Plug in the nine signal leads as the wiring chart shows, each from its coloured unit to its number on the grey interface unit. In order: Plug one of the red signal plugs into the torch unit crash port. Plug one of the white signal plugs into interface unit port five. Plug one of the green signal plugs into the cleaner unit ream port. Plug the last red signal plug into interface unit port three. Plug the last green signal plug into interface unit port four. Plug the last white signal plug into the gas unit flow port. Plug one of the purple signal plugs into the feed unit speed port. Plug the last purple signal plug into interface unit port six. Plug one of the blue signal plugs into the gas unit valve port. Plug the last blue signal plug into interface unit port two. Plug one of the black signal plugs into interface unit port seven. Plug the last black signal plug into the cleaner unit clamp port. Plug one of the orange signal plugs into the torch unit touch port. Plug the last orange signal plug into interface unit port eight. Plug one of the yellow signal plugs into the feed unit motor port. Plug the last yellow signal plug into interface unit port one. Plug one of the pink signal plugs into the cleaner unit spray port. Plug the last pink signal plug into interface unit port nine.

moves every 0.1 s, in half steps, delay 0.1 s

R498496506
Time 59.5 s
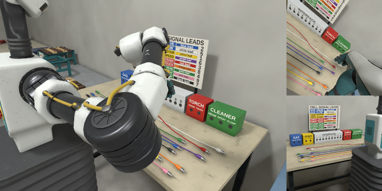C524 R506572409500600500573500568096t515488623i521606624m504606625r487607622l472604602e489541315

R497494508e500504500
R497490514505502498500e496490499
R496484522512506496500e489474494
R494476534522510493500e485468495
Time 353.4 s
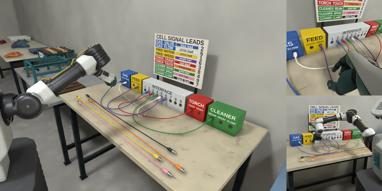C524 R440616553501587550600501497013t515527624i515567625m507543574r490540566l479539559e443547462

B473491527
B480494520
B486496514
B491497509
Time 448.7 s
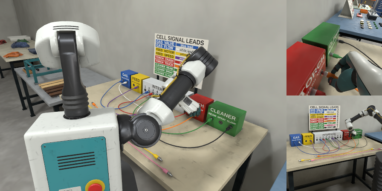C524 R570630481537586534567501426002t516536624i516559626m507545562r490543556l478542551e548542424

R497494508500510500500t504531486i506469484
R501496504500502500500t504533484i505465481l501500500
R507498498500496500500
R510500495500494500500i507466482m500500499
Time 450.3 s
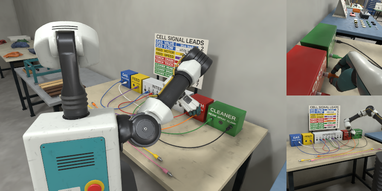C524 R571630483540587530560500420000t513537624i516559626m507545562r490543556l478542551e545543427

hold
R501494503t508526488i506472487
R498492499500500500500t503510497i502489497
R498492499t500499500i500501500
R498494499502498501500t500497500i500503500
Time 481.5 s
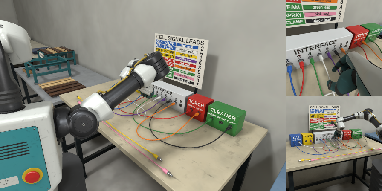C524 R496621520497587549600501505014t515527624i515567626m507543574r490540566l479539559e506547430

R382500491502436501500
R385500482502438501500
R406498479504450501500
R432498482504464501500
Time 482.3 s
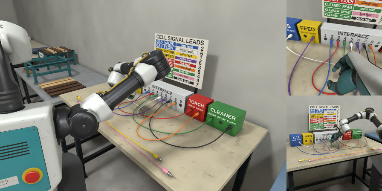C524 R469621516473586542585501553014t515527624i515567626m507543574r490540566l479539559e507546428

hold
hold
R498496499
R497496501
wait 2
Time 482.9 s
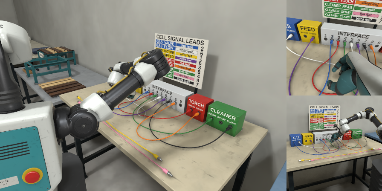C524 R468621516473586543585501553014t515527624i515567626m507543574r490540566l479539559e506545428

hold
hold
B505504503
B514512508
B524522514
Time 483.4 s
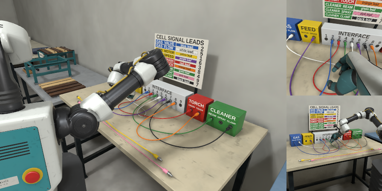C524 R466621517472586543585501553014t515527624i515567626m507543574r490540566l479539559e502545431

R488498504 B532530519
B539536524
B544540527
B545541527
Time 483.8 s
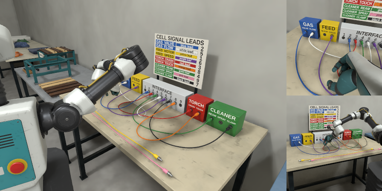C524 R434621530470586540581501559014t515527624i515567626m507543574r490540566l479539559e478544445

B545541527
B542539526
B537534523
B530528518
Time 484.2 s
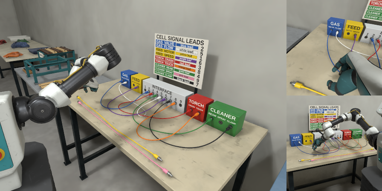C524 R399621541467587538576501565014t515527624i515567626m507543574r490540566l479539559e450545459

B521519513
B512510507
hold
hold
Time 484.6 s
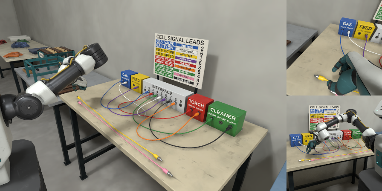C524 R387621544466586537575501566014t515527624i515567626m507543574r490540566l479539559e442547464

hold
hold
hold
hold
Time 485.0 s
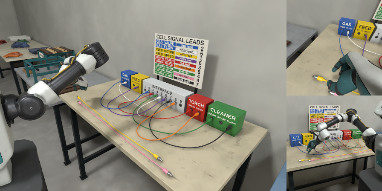C524 R388621544466586537575501566014t515527624i515567626m507543574r490540566l479539559e440545464

hold
hold
R493514512i500499500
R483534528t500506499i501493498m500500499
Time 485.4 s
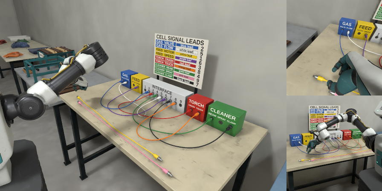C524 R388622545466586537575501566014t515527624i515567626m507543574r490540566l479539559e438544465

R474548542501498498500t500502500i500498500m499500500
R471550545t500507498i501492498m500500499r500500499l500500499
R480550533500498500500t499498501i499503501m500500501r500500501l500501500
R491544514t500506499i500494499m500500499r500500499l500500499
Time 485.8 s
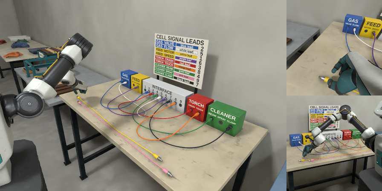C524 R383633554466587537574500567006t515532623i516561624m506543573r490540565l479539559e418538475

R500534500t500497501i499504501m500500501r500500501l500500501
R501526498
R501520498
R499514497
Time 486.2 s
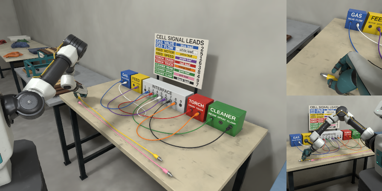C524 R383640554466587537574501567010t515529624i515564625m507543574r490540566l479539560e413540478

R499508496
hold
hold
R499498497
Rt499500500
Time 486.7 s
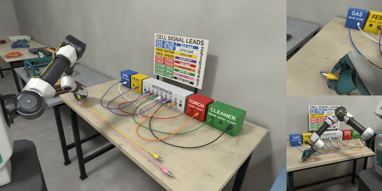C524 R383641554466586537574500567010t516529624i515565625m507543574r490540566l479539560e412540479

Rt499505500i500496500
hold
Ri500495500
Rt499504500i500495500
Rt499504500i500499500
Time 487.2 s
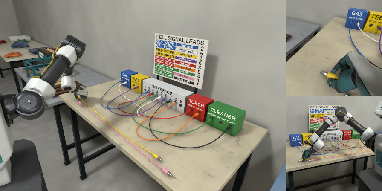C524 R383641554466586537574500567005t516533625i515560626m507543574r490540566l479539560e412540479

Rt500505498i501495498
Rt500513495i502486495m500500497r500500497l500500498
Rt501521491i504478491l501500497
Rt501523491i504477490m500500497r500500497
R499496497m500500497r500500497l501501497
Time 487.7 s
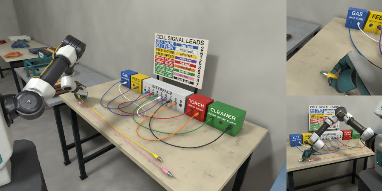C524 R383641554466587537574501567002t516534624i516559625m507544572r490540564l479539558e412540479

Rt501519493i502481492m500500497r500500497
R499494496t501511496i497488495m500500497r500500497l501500498
Rt503509497i497489496m500500497r500500497l500500498
Rt503509498i501490497m500500497l500500498
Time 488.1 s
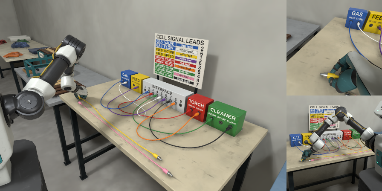C524 R383641554466587537574501567002t514534624i516559625m507544568r490540560l479540555e412540478

Rm500500497r500501497l500500498
R499494497m500500497l500501498
Rt502510497m500500497
hold
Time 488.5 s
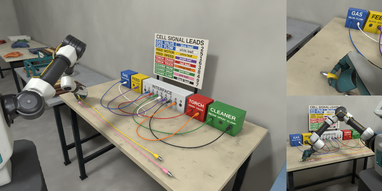C524 R383641554466587537574501567003t516534624i516559625m507544565r490541557l479540552e412540478

Rm500501498r499501499l500501499
hold
hold
R501478498r500501499
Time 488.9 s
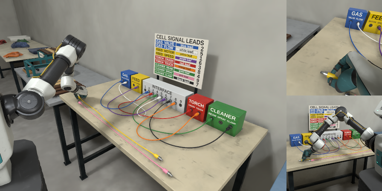C524 R383641554466587537574501567003t516534624i516559625m507545563r490542557l478541551e412540478

R503458499
R513438498500508500500
R529432496500518500500
R555446494500540500500
